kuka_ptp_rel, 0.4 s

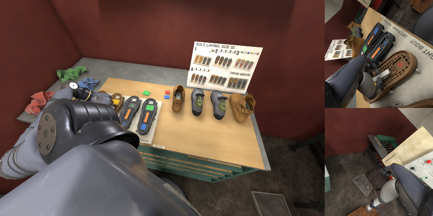R joints 69 91 -45 127 73 -91 58, 422 -421 364, 0 0 -100, 91 -42 0, 96, tips 15 -12 123, 21 106 124, 4 106 125, -13 107 122, -28 104 102. L joints -50 31 62 100 94 -81 -105, 186 575 62, 24 20 -95, -57 82 3, 3, tips 17 -33 107, 19 -57 108, 7 -45 65, -10 -43 57, -21 -41 52. Torso joints 800. Base. Head 45 53. Camera 103 52 642, 42 42 -80, 70 -71 0

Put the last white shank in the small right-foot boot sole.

R: PTP_REL {A1 0.01, A2 -0.06, A3 0.01, A4 0.01, A5 -0.03, A6 -0.07, A7 0.03}
L: PTP_REL {A1 0.19, A2 -0.31, A3 -0.16, A4 -0.16, A5 -0.23, A6 0.59, A7 1.60}
L: GRIP(0.1)
